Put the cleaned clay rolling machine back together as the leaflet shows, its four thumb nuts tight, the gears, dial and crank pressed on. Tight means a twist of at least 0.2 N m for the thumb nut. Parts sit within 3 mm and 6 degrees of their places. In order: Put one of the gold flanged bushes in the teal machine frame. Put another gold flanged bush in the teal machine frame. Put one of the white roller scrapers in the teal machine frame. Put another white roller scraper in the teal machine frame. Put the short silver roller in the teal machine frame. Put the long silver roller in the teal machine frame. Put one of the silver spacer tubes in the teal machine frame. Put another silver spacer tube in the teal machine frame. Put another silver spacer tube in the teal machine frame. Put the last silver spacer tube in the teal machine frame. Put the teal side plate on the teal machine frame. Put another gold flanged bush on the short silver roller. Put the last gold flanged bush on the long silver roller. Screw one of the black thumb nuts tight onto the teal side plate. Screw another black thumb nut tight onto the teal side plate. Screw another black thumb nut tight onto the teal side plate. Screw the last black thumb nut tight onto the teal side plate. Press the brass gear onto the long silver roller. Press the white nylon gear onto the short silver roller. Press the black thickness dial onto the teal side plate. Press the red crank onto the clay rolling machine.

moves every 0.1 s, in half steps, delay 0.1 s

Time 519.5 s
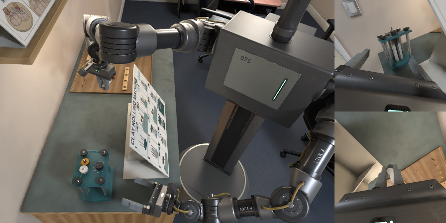C550 R442683429500600500408499539017e472591384 L479699324405500530526550583110e603670305

R495488402500470500500
R498492401500470500500
R498492401498470499500
R498492401498472499500
R499492403500472500500e544478480
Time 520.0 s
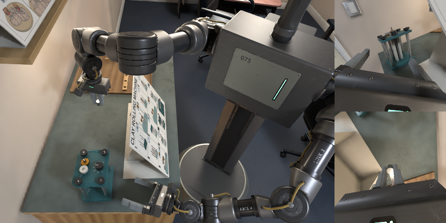C550 R440680404500600500401500513017e486589371 L479699324405500530526550583110e603670305

R499492403500472500500
R497490403499478502500
R496492404499486502500
R497494403
R498494401e514496493
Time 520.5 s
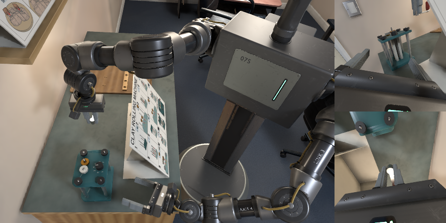C550 R440678378499600500400499495017e496587366 L479699324405500530526550583110e603670305

R497494403
R496492404
R499492403
R498494405
R499504423
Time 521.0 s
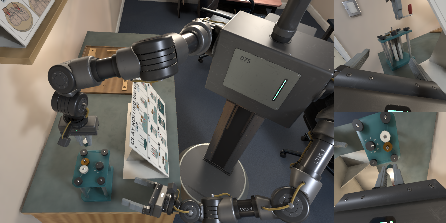C550 R439677353500600500400500495017e498587364 L479699324405500530526550583110e603670305

R497512446
R499518473
R500518491
R502512501
hold
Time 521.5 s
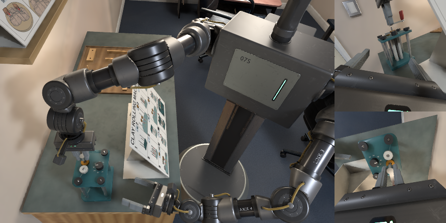C550 R439680343500600500400500495017e495591364 L479699324405500530526550583110e603670305

hold
hold
R498500499500498500500
R497502501
R499504502500498500500
R500504500
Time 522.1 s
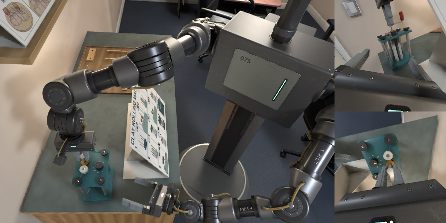C550 R439681343499600500400499494017e495592364 L479699324405500530526550583110e603670305

R500504500
R500506500
R500508500
R500508500
hold
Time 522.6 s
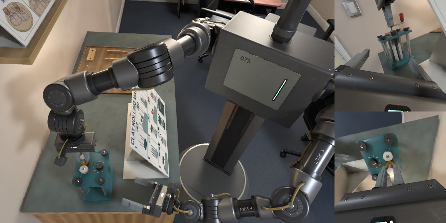C550 R439682343499600500400499493017e495593364 L479699324405500530526550583110e603670305

hold
hold
R500502500
R500506500
R500508500
R500508500
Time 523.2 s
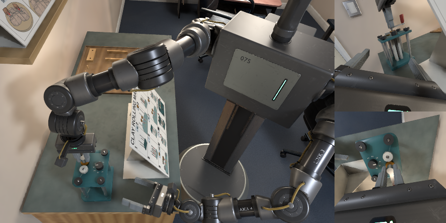C550 R439684343499600500400499493017e495594364 L479699324405500530526550583110e603670305

R500506500
R500506500
hold
hold
hold
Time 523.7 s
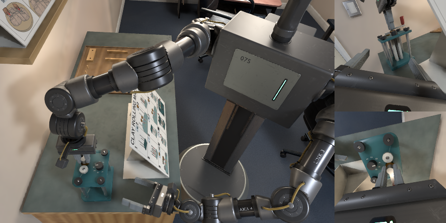C550 R439685343499600500400499493017e495595364 L479699324405500530526550583110e603670305

R500500500
R500504500
hold
R500508500
R498510499
R497512501
hold
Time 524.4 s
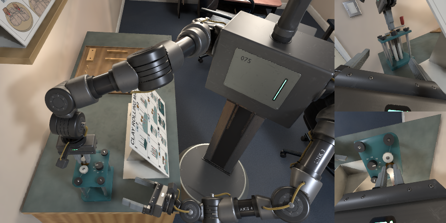C550 R439685343499600500400499493017e494595364 L479699324405500530526550583110e603670305

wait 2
R498514499
hold
R500508500
R500504500
R498498499
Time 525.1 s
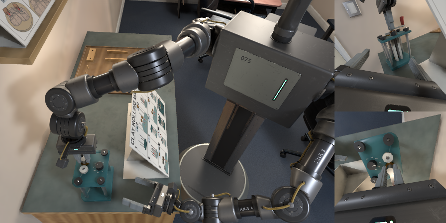C550 R439685343499600500400499493017e494595364 L479699324405500531526550583110e603670305

R500494500
hold
hold
hold
R500498500
R500502500500500500523
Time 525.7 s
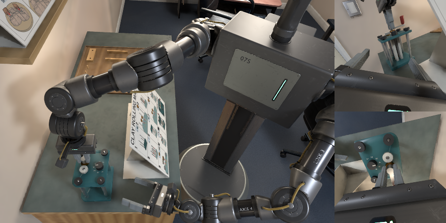C550 R439685343500600500400500493017e495595364 L479699324405500531526550583110e603670305

hold
R500502500
hold
hold
hold
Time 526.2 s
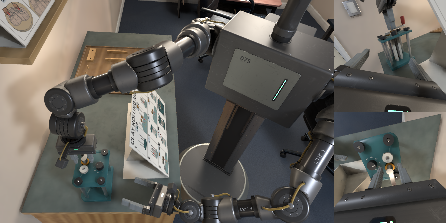C550 R439685343500600500400500493040e494595364 L479699324405500530526550583110e603670305

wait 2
R500490500 L504498500
R500478500500500500503 L510496498
R504458495 L520492494
R513444490500500500520 L528490491
R531438474 L535486489
R548442460500500500519 L541486487
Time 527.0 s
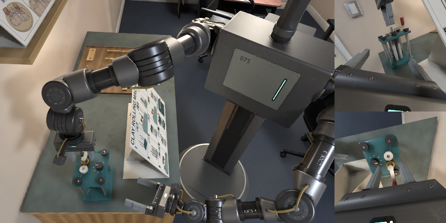C550 R440678342500600500400500493057e496590364 L482698323405500530526550583110e606670302

R559446451 L543486486
R559448451500500500519 L543486486
R557446451 L541484487
R554448452501500498516 L538484488
R550454456 L535486489
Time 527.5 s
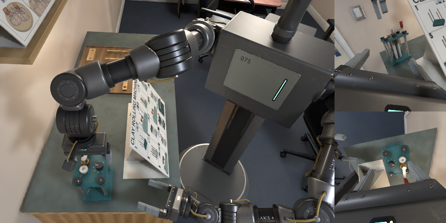C550 R453664331499600499400499493093e507582363 L493694320405500530526550583110e617667295

R543460462500500500504 L533490490
R532472472 L523492493
R521482483 L515494496
R508492492
hold
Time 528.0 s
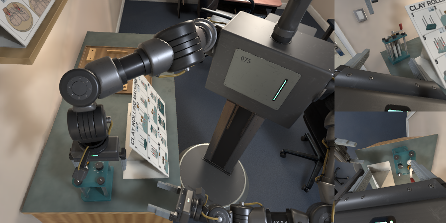C550 R463655322499600500400499494110e511577363 L500692317405500530526550583110e624665291

hold
L500500500
hold
hold
hold
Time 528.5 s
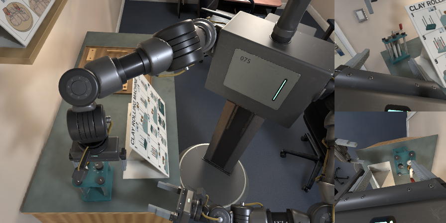C550 R463654322499600500400499493110e511577363 L500692317405500530526550583110e624665291

R500500500
hold
hold
hold
hold
